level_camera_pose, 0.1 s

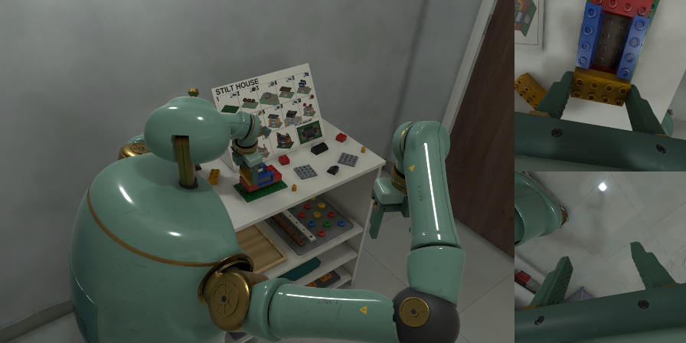R 285 609 601, 0 100 0, 100 0 10, 73. L -13 849 1085, 4 98 19, 52 14 -84, 63. Base. Camera 926, 1 61 79, 100 -2 0
R571652400500600500600500510073 L497712521504598519552514416063 B500500500

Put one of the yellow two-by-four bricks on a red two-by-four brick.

L497713522503599515552511415052
